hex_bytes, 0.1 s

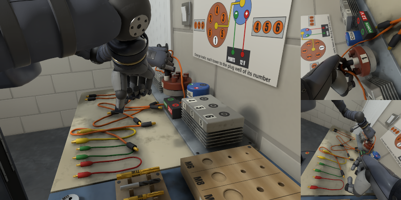R -69 178 406, -17 98 3, 13 0 99, 11, tips 17 28 106, 17 66 108, 6 43 74, -10 40 66, -21 39 59. L 68 196 811, 59 55 59, -71 1 70, 1, tips 16 -36 107, 19 -60 110, 6 -44 64, -10 -42 57, -22 -42 52. Base. Camera 321, -2 37 93, 100 6 0

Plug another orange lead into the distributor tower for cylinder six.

800800800800800800E128008008008008008008008008008008008008008008007F07F27EA800800800E827FF84C8007FF7BA80F7FF80784C8017E28017FE801819800800800
